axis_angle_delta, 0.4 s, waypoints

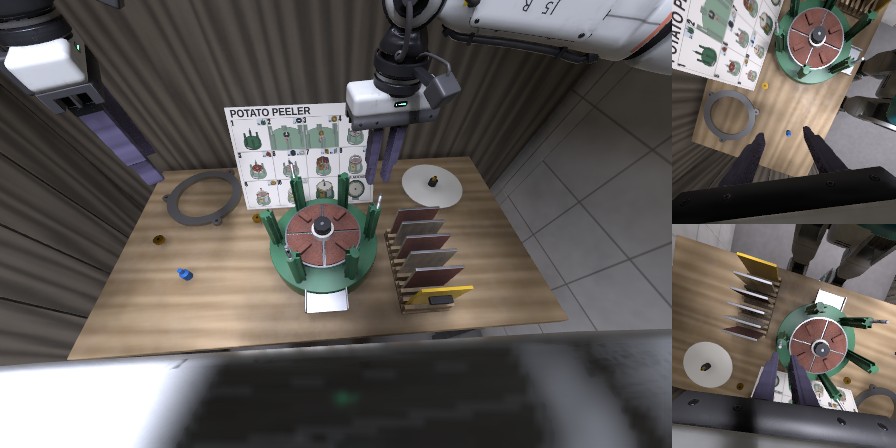R 462 -102 283, 0 0 -100, -16 99 0, 20. L 450 293 345, 0 0 -100, -86 -51 0, 70. Base. Head -3 56. Camera 141 -4 594, 56 -3 -83, -5 -100 0

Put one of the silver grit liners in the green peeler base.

right position: 0.3 -4.1 -0.6; rotation: -0.01 0.00 1.00 25.4
left position: 0.0 0.0 0.0
base: 0.0 0.0 0.0
head: 0.1 0.0
